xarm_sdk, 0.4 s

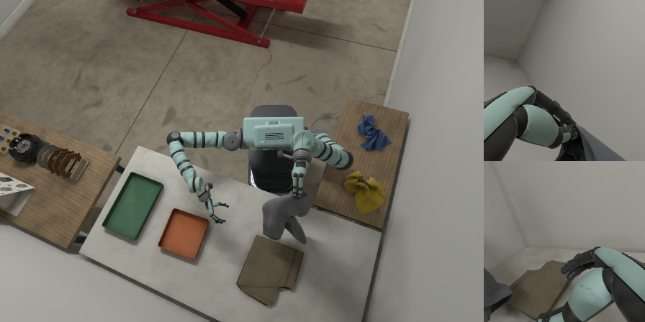R 541 -236 242, 14 85 -50, 99 -16 0, 60, tips 13 3 104, 18 76 106, 3 76 105. L 542 73 672, 90 -7 -42, -42 3 -91, 0, tips 14 -34 105, 17 -44 105, 3 -38 106. Base. Camera 770 -8 1580, -35 -11 -93, -5 99 -10
right.set_servo_cartesian([540.9, -236.1, 241.8, -179.6, -59.8, 80.3])
right.set_gripper_position(637)
right.move_thumb(12.8, 2.8, 104.4)
right.move_index(17.7, 75.9, 105.6)
right.move_middle(3.4, 75.7, 105.3)
left.set_servo_cartesian([542.1, 73.3, 671.6, -115.1, 0.2, -94.4])
left.set_gripper_position(0)
left.move_thumb(14.0, -33.6, 104.7)
left.move_index(17.3, -44.4, 104.9)
left.move_middle(3.0, -38.2, 105.5)
base.move(0.0, 0.0, 0.0)

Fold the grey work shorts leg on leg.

right.set_servo_cartesian([540.8, -236.1, 241.9, -179.6, -59.8, 80.3])
right.set_gripper_position(638)
right.move_index(17.7, 76.1, 105.5)
right.move_middle(3.4, 75.9, 105.3)
left.set_servo_cartesian([541.7, 73.2, 672.1, -115.1, 0.1, -94.4])
left.move_thumb(17.5, -68.3, 84.3)
left.move_index(15.9, -23.5, 93.5)
left.move_middle(4.9, -27.0, 98.6)
base.move(0.2, 0.2, 0.0)
